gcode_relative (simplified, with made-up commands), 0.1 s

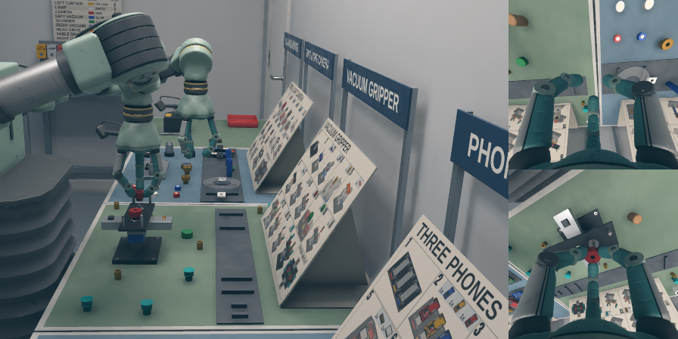R 358 64 132, 0 0 -100, 81 58 0, 20, tips 0 -19 146, 15 8 147, -15 9 146. L 467 326 149, 0 0 -100, -44 90 0, 35, tips 0 25 147, 23 -13 146, -22 -13 146. Base. Camera 504 -1087 523, 8 96 -28, 100 -7 4

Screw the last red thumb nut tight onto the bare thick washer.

T1 G91 G1 X-0.7 Y0.5 Z0.0 A0.0 B0.0 C0.0 S5.0
T2 G91 G1 X0.0 Y0.0 Z0.0 A0.0 B0.0 C0.0 S36.0
